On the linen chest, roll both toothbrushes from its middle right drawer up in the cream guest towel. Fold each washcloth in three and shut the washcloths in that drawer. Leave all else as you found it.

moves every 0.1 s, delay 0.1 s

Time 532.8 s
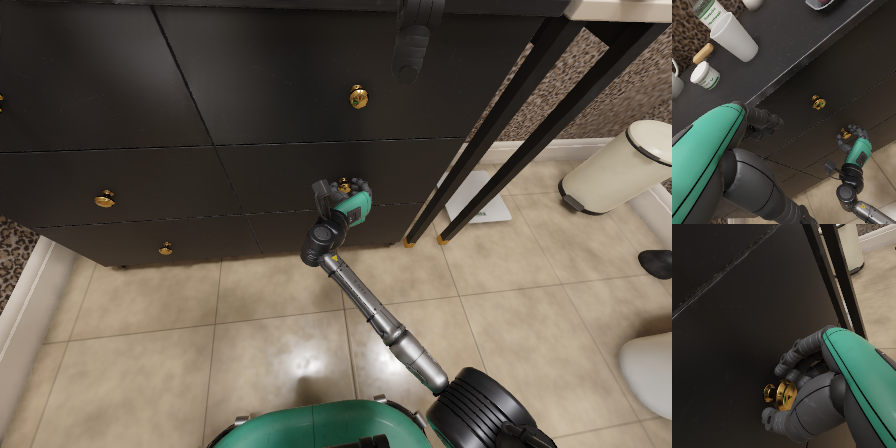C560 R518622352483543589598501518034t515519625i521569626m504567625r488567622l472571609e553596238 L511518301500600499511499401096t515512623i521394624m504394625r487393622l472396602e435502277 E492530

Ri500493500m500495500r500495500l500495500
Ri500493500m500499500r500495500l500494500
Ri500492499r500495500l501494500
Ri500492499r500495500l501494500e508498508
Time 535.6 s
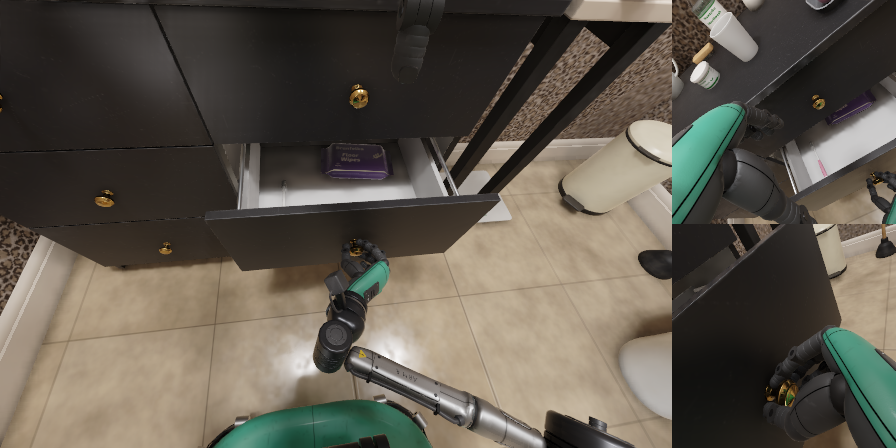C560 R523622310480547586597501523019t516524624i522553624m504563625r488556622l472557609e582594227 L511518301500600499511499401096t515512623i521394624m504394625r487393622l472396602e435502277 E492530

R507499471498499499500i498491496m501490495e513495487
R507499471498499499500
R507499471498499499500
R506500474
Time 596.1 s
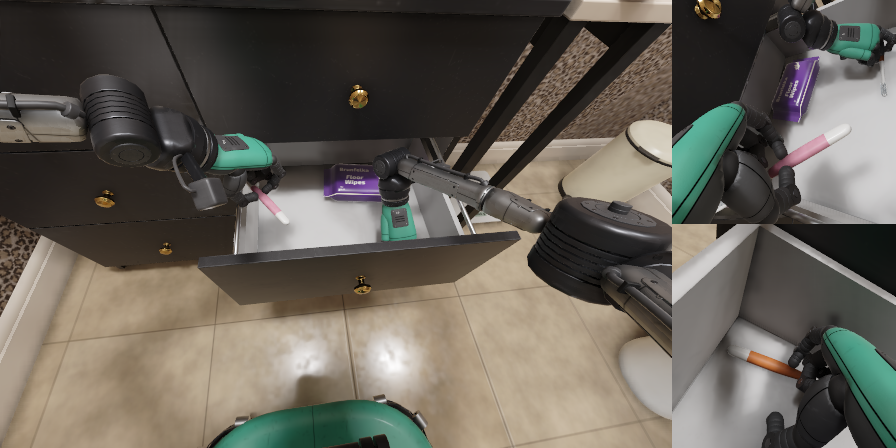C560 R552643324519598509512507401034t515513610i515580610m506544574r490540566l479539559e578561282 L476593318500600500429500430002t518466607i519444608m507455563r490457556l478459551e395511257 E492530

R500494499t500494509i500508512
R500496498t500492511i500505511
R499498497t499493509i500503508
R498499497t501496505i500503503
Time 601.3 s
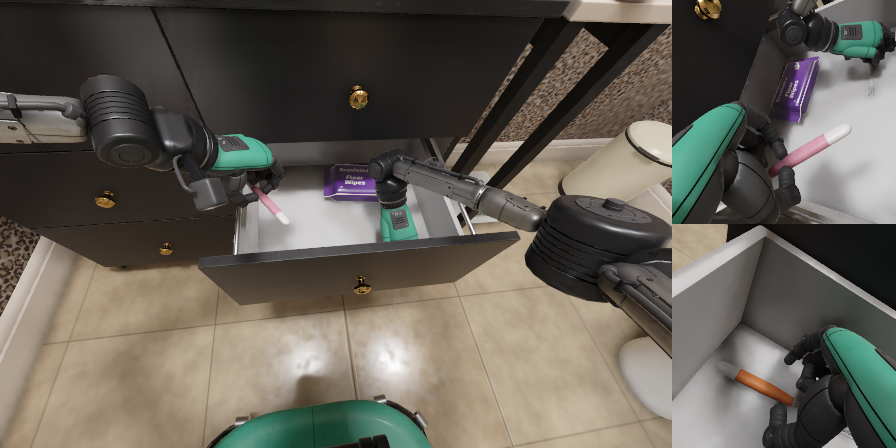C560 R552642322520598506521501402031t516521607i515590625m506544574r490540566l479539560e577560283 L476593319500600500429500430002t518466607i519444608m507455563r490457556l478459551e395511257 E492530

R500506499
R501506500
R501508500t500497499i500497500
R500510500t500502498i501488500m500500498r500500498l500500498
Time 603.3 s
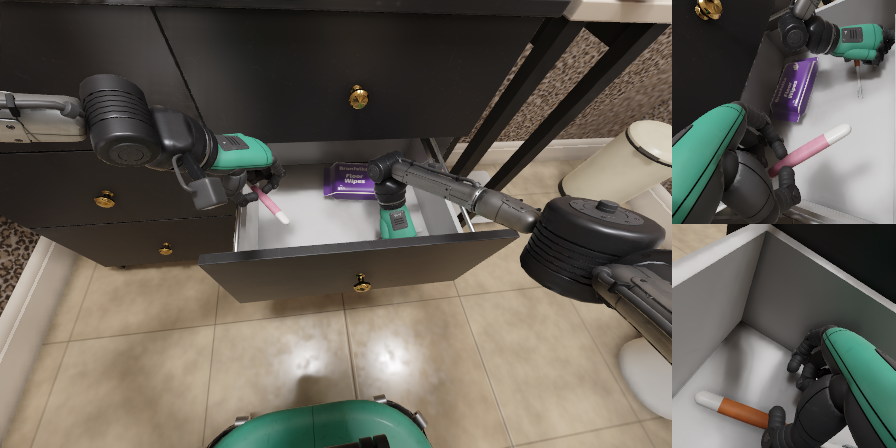C560 R552643323520598506522501402023t517519608i517571605m506544574r490540565l478540559e576561282 L476593319500600500429500430002t518466607i519444608m507455563r490457556l478459551e395511257 E492530

Ri499500502
Ri500497501l501499501
Ri500496501
hold
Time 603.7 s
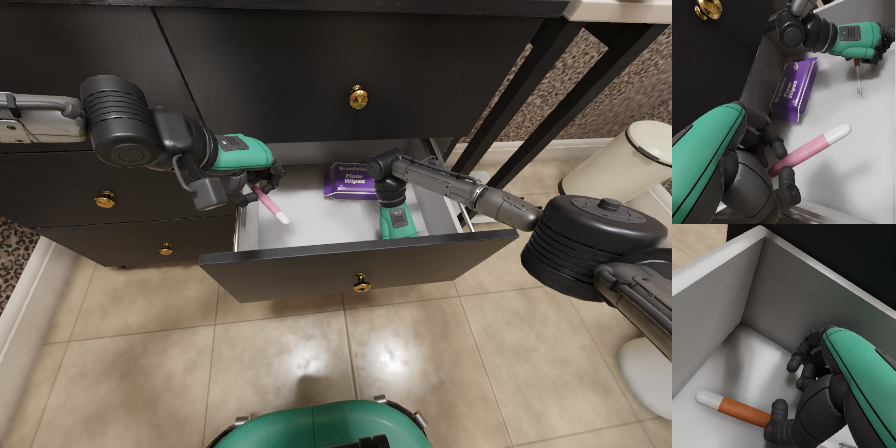C560 R552642323520598506522501402017t517525607i517571607m506544574r490540566l479539560e576560283 L476593319500600500429500430002t518466607i519444608m507455563r490457556l478459551e395511257 E492530

hold
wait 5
R500500502500499500500
R499500504500497500500
R498499506501495500500
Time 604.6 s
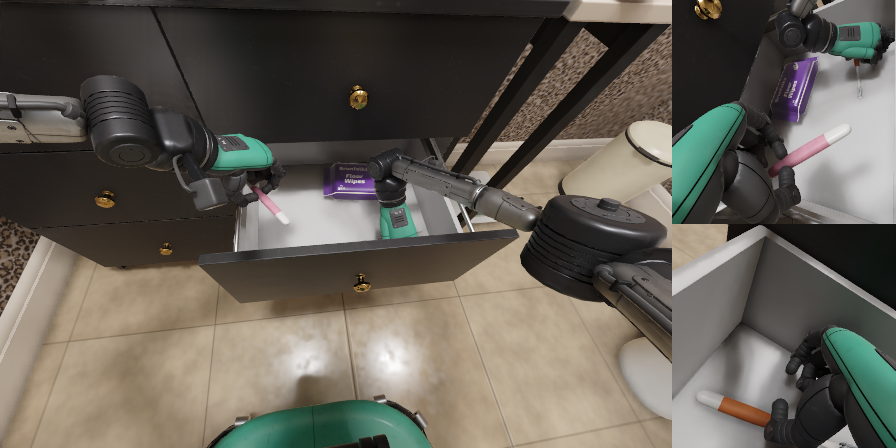C560 R552642323520598506522501403016t517525606i517569607m506544574r490540566l479539560e576561283 L476593319500600500429500430002t518466607i519444608m507455563r490457556l478459551e395511257 E492530

R498499507501494500500
R498500508501493500500
R498501508501493500500e494496504
R498501507501493501500e496496504
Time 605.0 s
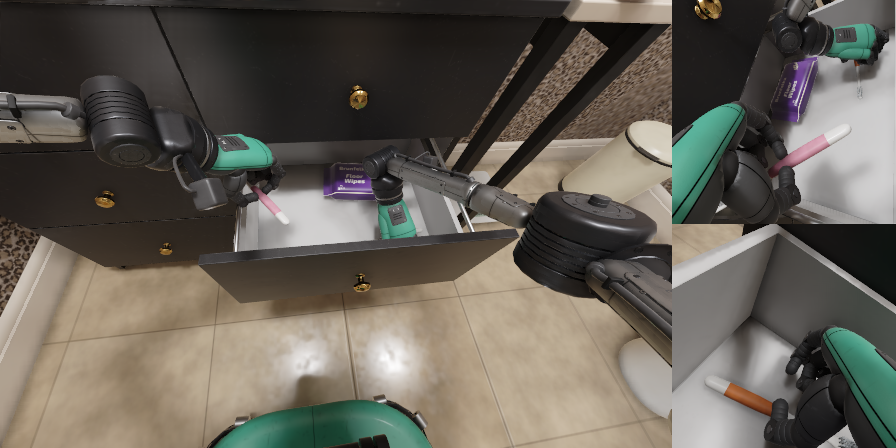C560 R551642326519598508530502405016t517525606i517569607m506544574r490540566l479539560e573560284 L476593319500600500429500430002t518466607i519444608m507455563r490457556l478459551e395511257 E492530

R499502506501493501500
R500503505501495500500
R500504504
R499504502
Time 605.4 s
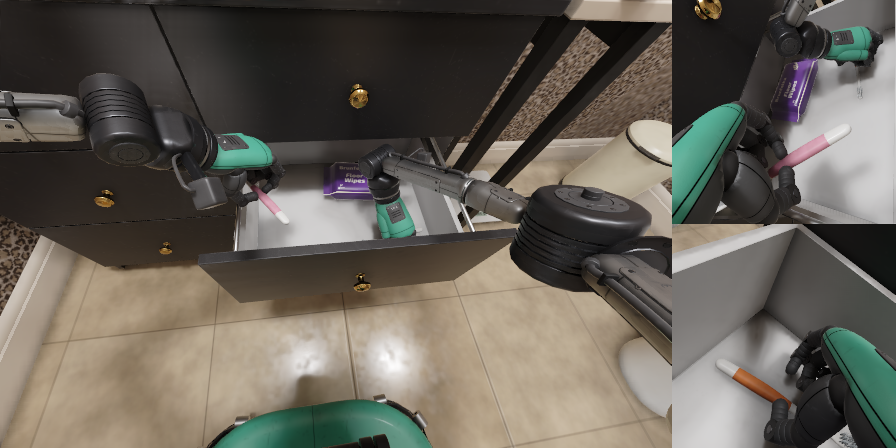C560 R551643329517598511539504408016t517525606i517569607m506544574r490540566l479539560e571559285 L476593318500600500429500430002t518466607i519444608m507455563r490457556l478459551e395511257 E492530

R499504501
hold
hold
hold
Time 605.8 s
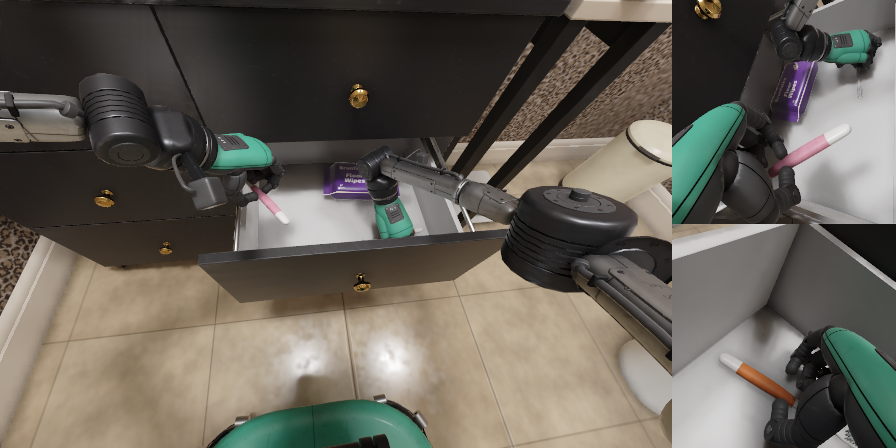C560 R550644330518598511539504408016t517525606i517569607m506544574r490540566l479539560e569560285 L476593318500600500429500430002t518466607i519444608m507455563r490457556l478459551e395511257 E492530

R500500501
R500501502
R499502503
R499503503
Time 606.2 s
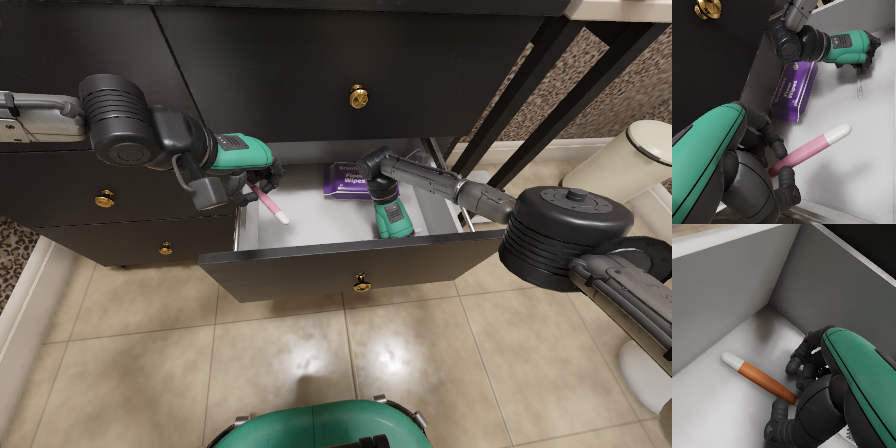C560 R550645330517598511539504408016t517525606i517569607m506544574r490540566l479539560e568560285 L476593318500600500429500430002t518466607i519444608m507455563r490457556l478459551e395511257 E492530

R499503503
R500504502
R499504500
R500504500
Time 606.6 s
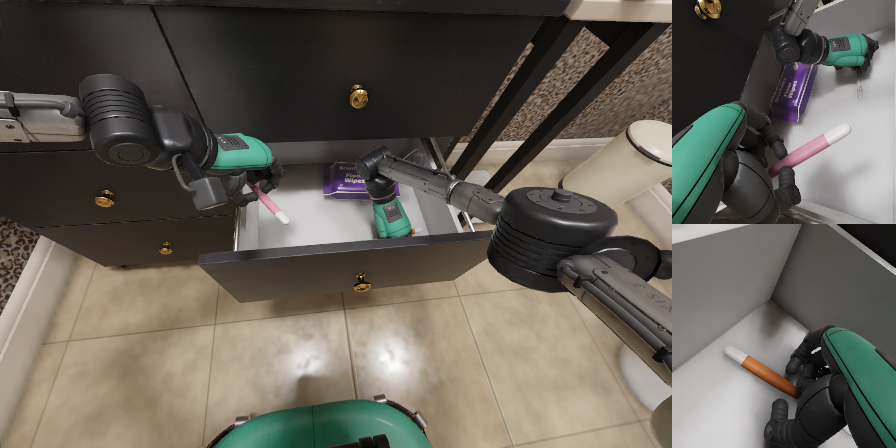C560 R550647331517598511539504408016t517525606i517569607m506544574r490540566l479539560e565560285 L476593318500600500429500430002t518466607i519444608m507455563r490457556l478459551e395511257 E492530

R500503500
R500503500
hold
hold
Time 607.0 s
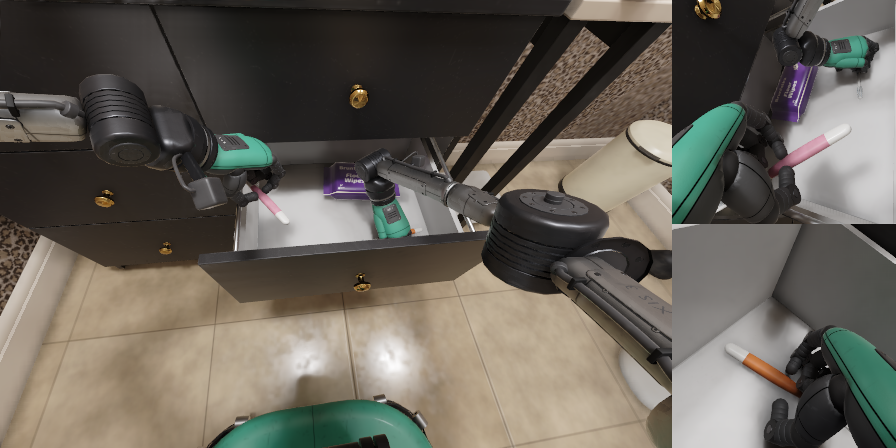C560 R550648331518598511539504408016t517525606i517569607m506544574r490540566l479539560e564561285 L476593318500600500429500430002t518466607i519444608m507455563r490457556l478459551e395511257 E492530

hold
Rt501503500i501496501
hold
Ri501495501
R501501500t500503500i500495500
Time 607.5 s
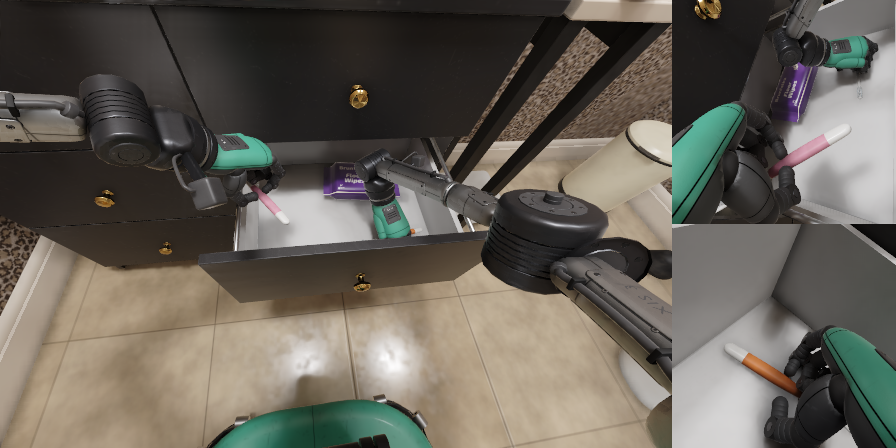C560 R550648331517598511539504408012t517528606i518566608m506544574r490540566l479539560e563561285 L476593318500600500429500430002t518466607i519444608m507455563r490457556l478459551e395511257 E492530

Ri500495500
Rt500503500i500495500
Rt500503500i500495500
Rt500503500i500495501
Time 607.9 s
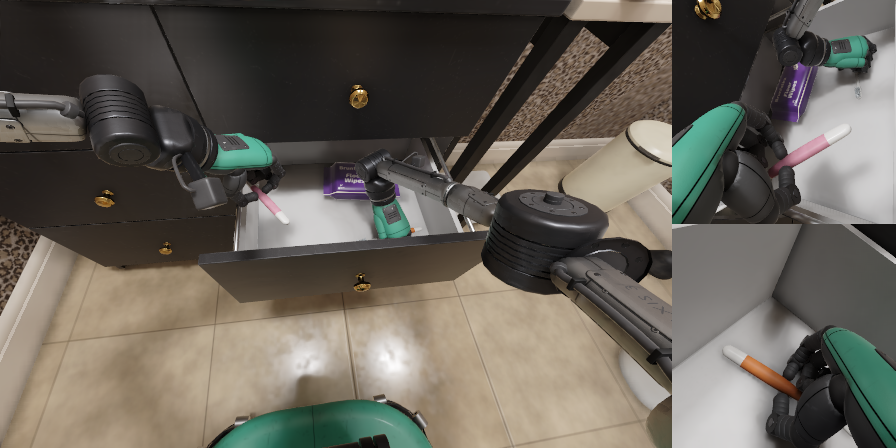C560 R550648331518598511539504408006t517531607i518560608m506544574r490540566l479539560e563561285 L476593318500600500429500430002t518466607i519444608m507455563r490457556l478459551e395511257 E492530

Rt500503500i500495501
Rt500500499i500499499
Rt501502498i501498498m500500498r500500499l500501498
Rt501504497i501496497m500500497r500500497l500500497
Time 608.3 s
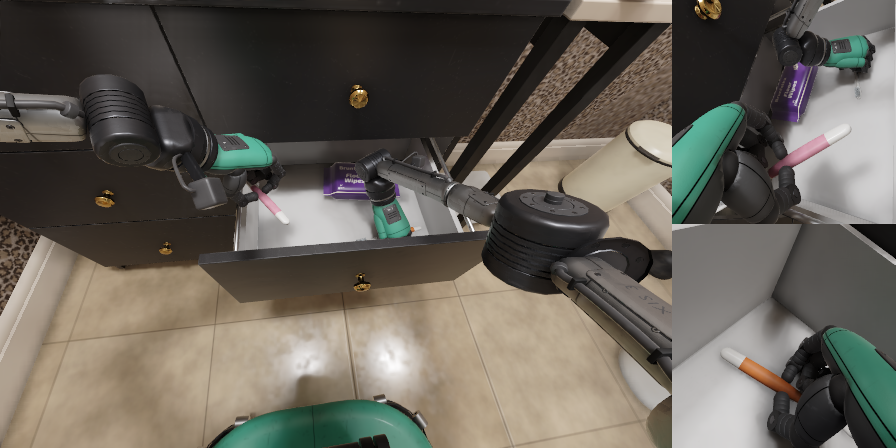C560 R550648331517598511539504408004t517532607i518558608m506544574r490540566l479539560e564561285 L476593318500600500429500430002t518466607i519444608m507455563r490457556l478459551e395511257 E492530

Rm500500497l501500497
R500500500t500504498i501495498m500500497r500500497l501500497
Rt500502499i501496499m500500497r500500497
Rt499500500i500498500m500500497l500500498
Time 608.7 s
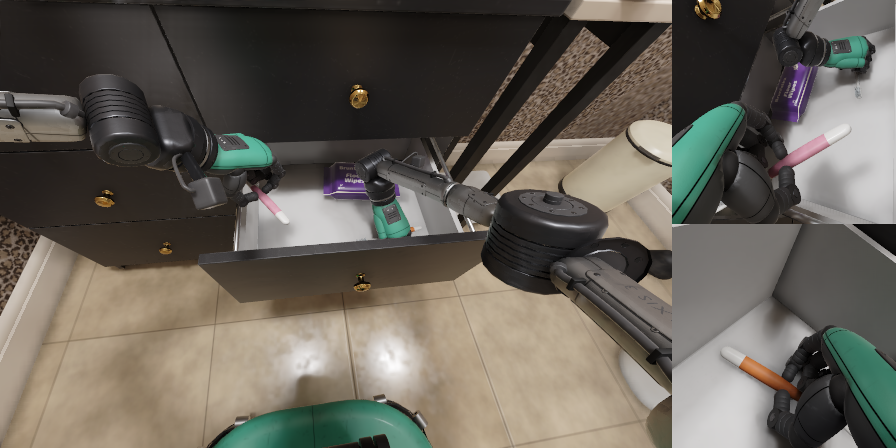C560 R550648331517598511539504408002t518534606i519557607m506544570r491540562l479539556e563561285 L476593318500600500429500430002t518466607i519444608m507455563r490457556l478459551e395511257 E492530

Rt500501500i500497500m500500497r499501498l500501498
Rt500502499i500496499m500500497
Rr500501498
Rt500503498i501495498m500501498r500501498l500501498
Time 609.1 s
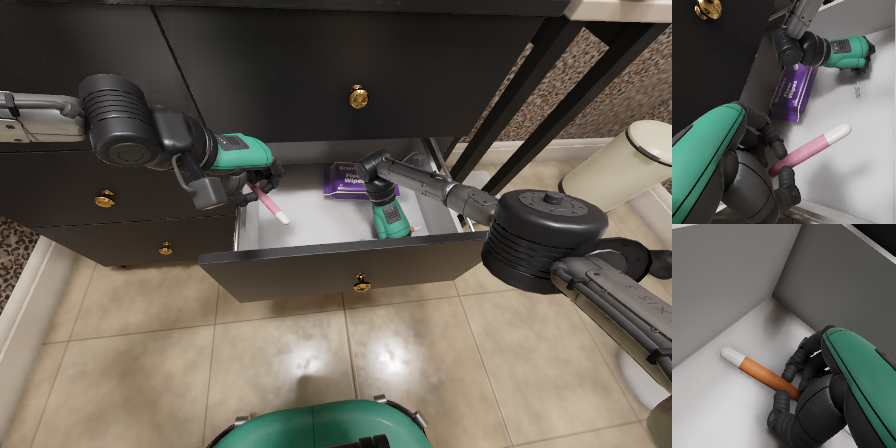C560 R550648331518598511539504408002t518534606i519557608m506544566r490541560l479540554e563561285 L476593318500600500429500430002t518466607i519444608m507455563r490457556l478459551e395511257 E492530

Rt500504498m500501498r500501498
Ri501495497m500501498r500501498
Rm500500498l500501499
Rr500501498l500501499
Rm500500499
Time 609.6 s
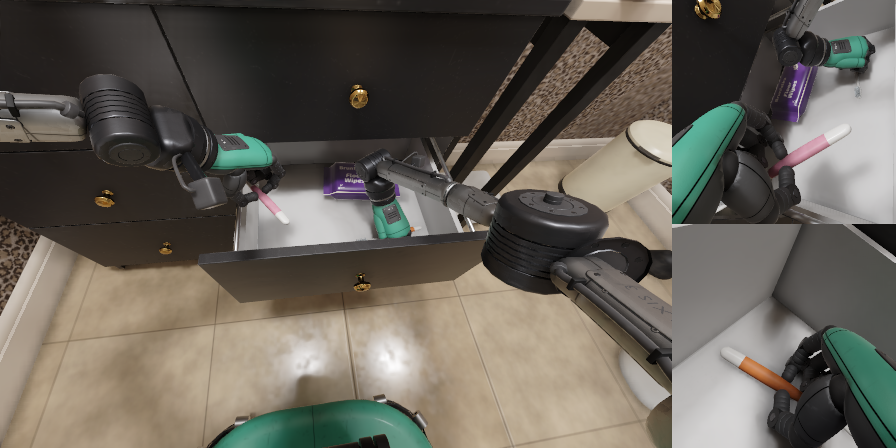C560 R550648331517598511539504408002t518534606i519557607m506545563r490542557l478542552e563561285 L476593318500600500429500430002t518466607i519444608m507455563r490457556l478459551e395511257 E492530

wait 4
R500498500
R500496499
R500495498t500503498i501496498r499501500
R500494496t500501499i500497499m500500501
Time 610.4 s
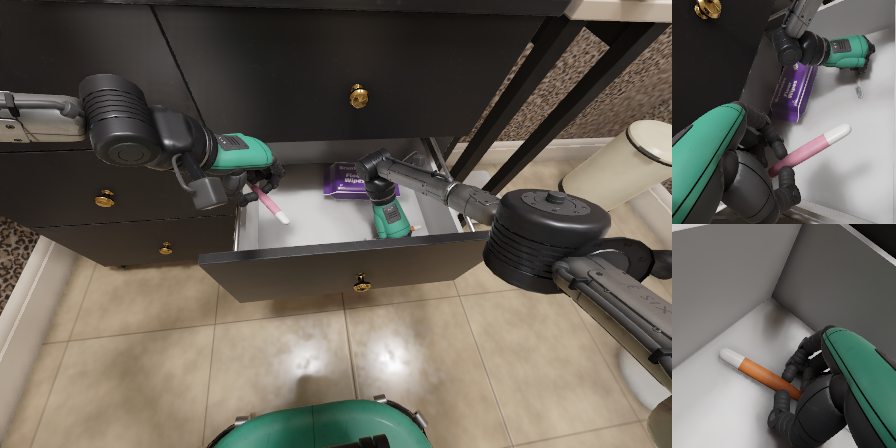C560 R550647331517598511539504408002t518534606i519557607m506545563r490542556l478542551e564561285 L476593318500600500429500430002t518466607i519444608m507455563r490457556l478459551e395511257 E492530

R501493494i500498499m500500502r500500502l501499501
R501493492m500499503r500499503l501499502
R501492491m500499503l501499502
R501492491r500499502l500499502
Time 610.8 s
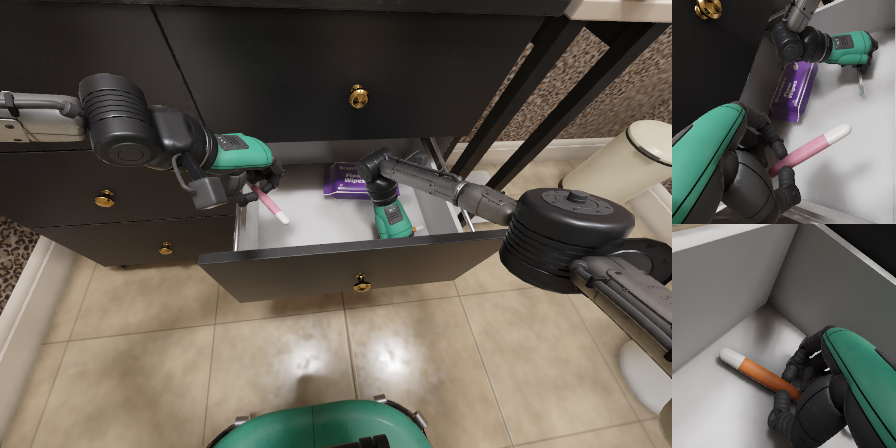C560 R550645329517598512539504408002t518534606i518557607m506544565r490542558l479541552e570560284 L476593318500600500429500430002t518466607i519444608m507455563r490457556l478459551e395511257 E492530

R501491493
R501491494
R501491496
R500492498
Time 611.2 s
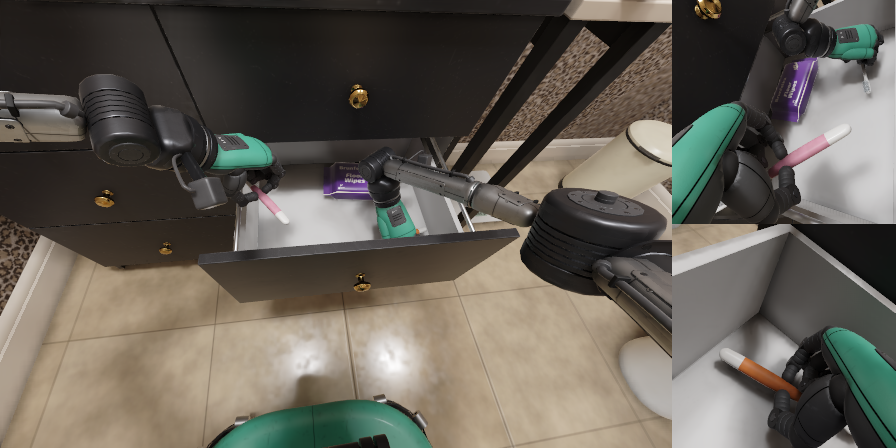C560 R551641326518598512539504408002t518534606i518558607m506544567r490541560l478540554e575559284 L476593318500600500429500430002t518466607i519444608m507455563r490457556l478459551e395511257 E492530

hold
hold
hold
R501495499500502501500
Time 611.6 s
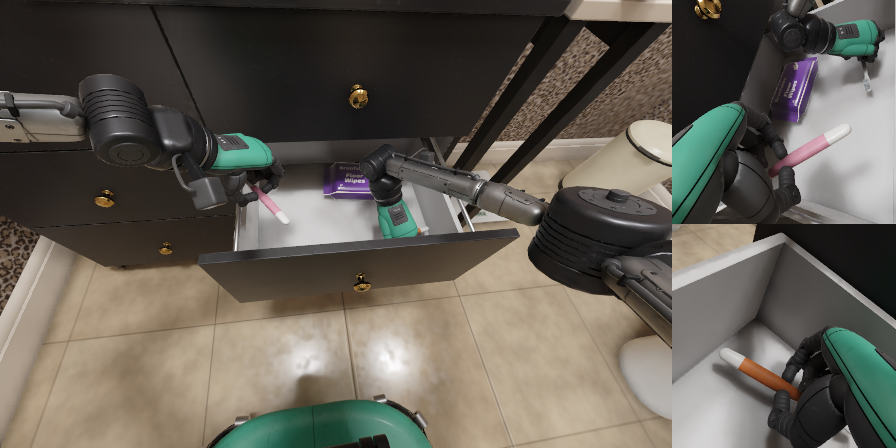C560 R551639326518598512539504408002t518534606i518558607m506544567r490541560l478540554e577558284 L476593318500600500429500430002t518466607i519444608m507455563r490457556l478459551e395511257 E492530

R503490499500504502500 L499499500500499500500
R505484499501506503500t499500500m500500501 L499498500500498500500
R506481498501508504500 L498498500501497500500
R505476498501511505500 L498498500501497500500
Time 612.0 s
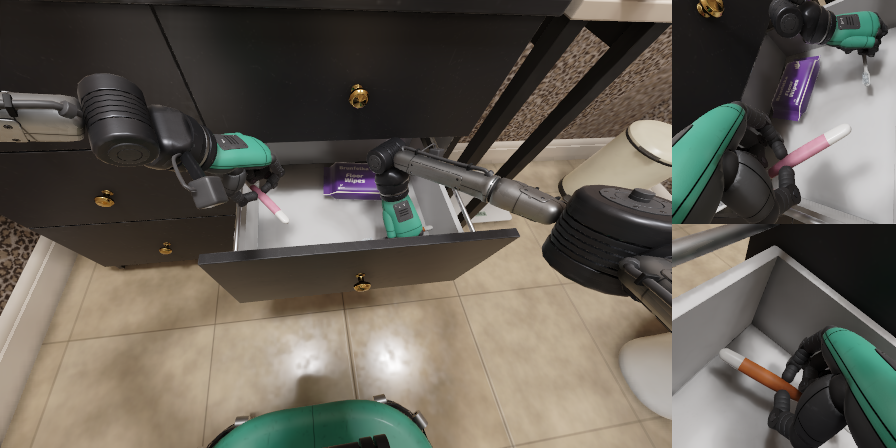C560 R552635325515598512533506406002t517534606i518557607m506544567r490541560l478540554e581557283 L476593319500600500430500429002t518466607i519444608m507455563r490457556l478459551e395511257 E492530

R504473497501512505500t500502499i500496499e522488496 L497498500500497500500
R502471496501512505500i501496499e521487495 L498498500500497500500
R501471495501511505500e520489494 L498498500501496499500
R501471495501510504500t501503498i501496498m500501499r500501499l500500499e519491494 L498498500501496499500
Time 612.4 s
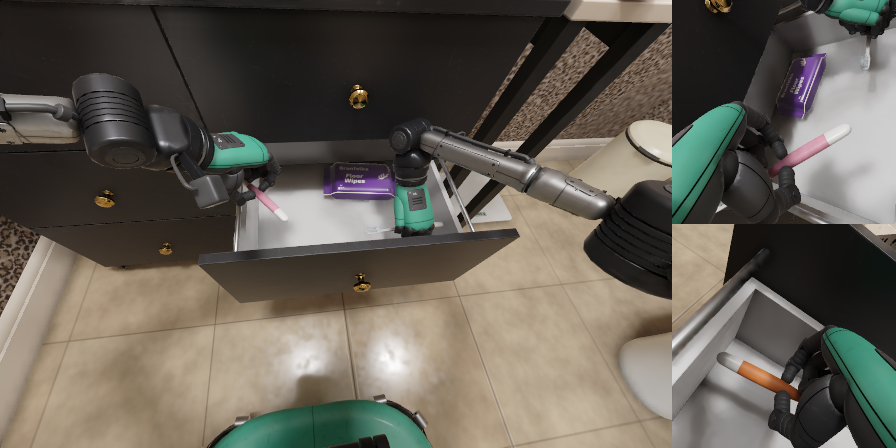C560 R553624324510599511517510402002t517533607i519557608m506544567r490541560l478540554e590552281 L475592319500600500433500426002t518466607i519444608m507455563r490457556l478459551e394511256 E492530

R501472494500510504500t501504498m500501498r500501498l500501499e518491494 L497499500500496500500
R501471495500511504500i501495497m500500497l500501498 L497498501500497500500
R500470497501512504500t501505498m500500497r500501498 L498497500501497500500
R500468498501513503500r500501498l500501498 L498498500501497500500
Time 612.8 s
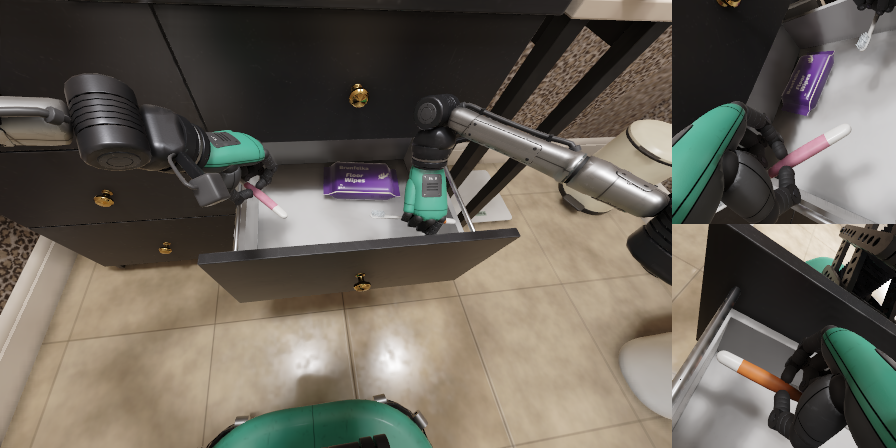C560 R554611322506599512501511401002t518534607i519556607m506544565r490542558l478541553e598548278 L474591319501600501437501422002t518466607i519444608m507455563r490457556l478459551e393511255 E492530

R499467499500514502500t500505498i500495498 L498498500500496500500
R498465500500515502500m500501499 L497498500500496500500
R498465499500515502500 L497498500501496500500
R498468499500515502500t501504498 L497498500501497500500
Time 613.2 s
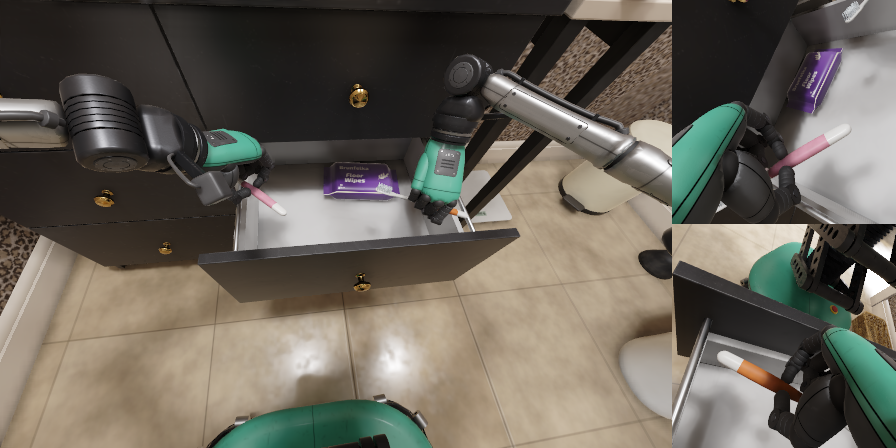C560 R553597321505599511480512403002t517534607i519556608m506545563r490543556l478542551e602544276 L473591319501600502442502419002t518466607i519444608m507455563r490457556l478459551e393511254 E492530

R498474500500515502500i501496498 L498498500500497500500
R497483500500515502500t501503498m500499501r500500501l501499501 L498498500500496500500
R498490500500516502500t500502499i500497499m500499503r500499502l501499502e507495495 L498498500501496500500
R498494500499516501500e507496494 L498499500501496500500
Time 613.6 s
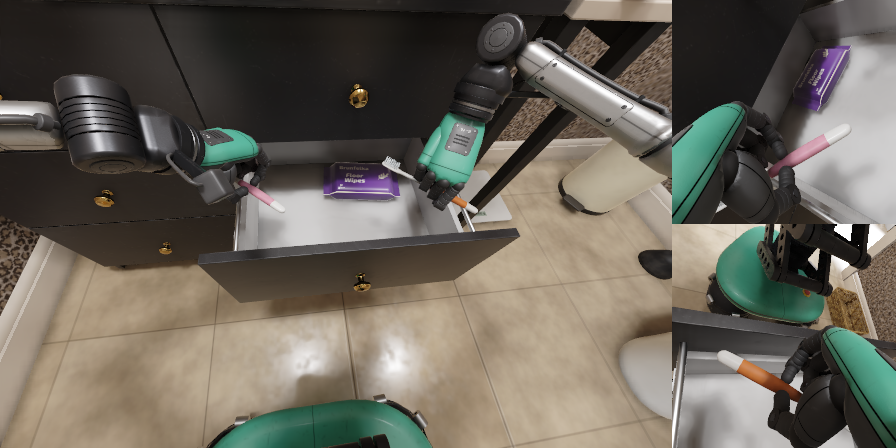C560 R553588321505599510460511409002t518534607i519556608m506545563r490543557l478541552e606542274 L472590319501600502446502416002t518466607i519444608m507455563r490457556l478459551e392512254 E492530

R498495500499516501500m500500503r500499502l501499502e507497494 L498498500500497499500
R497497500499517501500i501497498m500500502 L497498500500497499500
R497497500500517501500 L497497500501496500500
R497497499499516501500 L498497500501496500500
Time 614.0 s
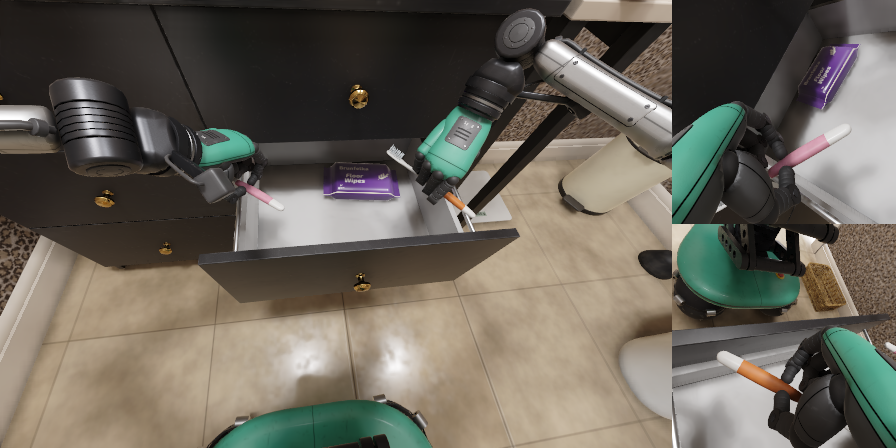C560 R551586321506600508439510422002t517533607i519556608m506544567r490542559l479540554e608541272 L471590319501600503450503413002t518466607i519444608m507455563r490457556l478459551e391512253 E492530

R497497500499516501500 L498498500500496500500
R496497500499516501500 L498499500500497500500
R497497500500516501500 L497499500500497500500
R497498500500517502500 L497498500501496500500
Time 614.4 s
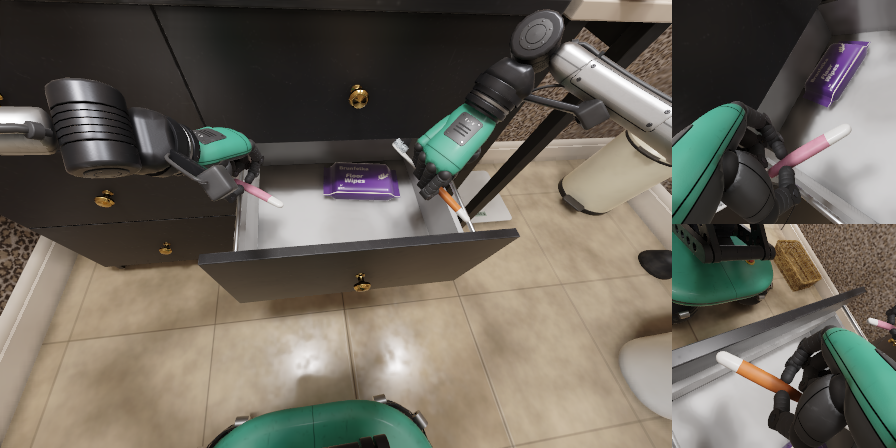C560 R550585321506600505422508438002t517533607i519556608m506544567r490542559l479540554e611541269 L470589320501600503455504411002t518466607i519444608m507455563r490457556l478459551e391513252 E492530

R497498500500517502500 L498498500501496500500
R496498500499516501500 L498498500500497500500
R496498500499516501500 L497498500500497500500
R496499500499516501500 L497498501501496500500
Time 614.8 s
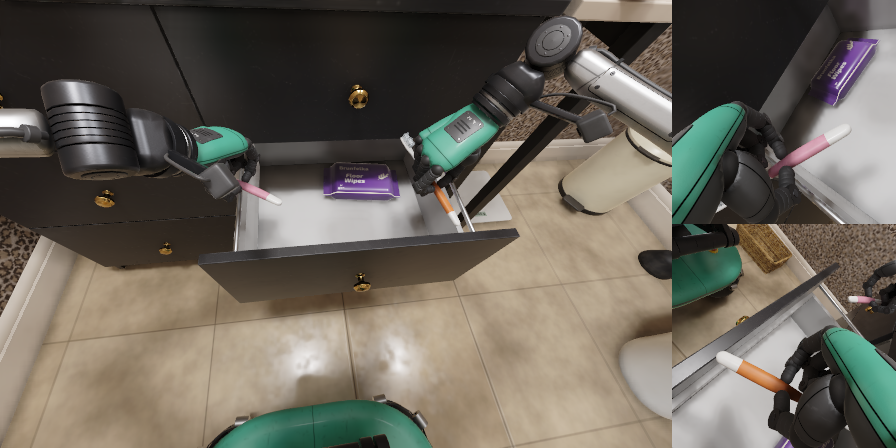C560 R549584321505600503409506458002t517533607i519556608m506544567r490542559l479540554e614540266 L469589320501600504459504409002t518466607i519444608m507455563r490457556l478459551e390513252 E492530

R496499500500517501500 L498498500501496500500
R496499500500517501500 L498498500500496499500e501497500
R496499500499516501500 L498498500500497499500
R496499500500516501500 L498498500501497500500
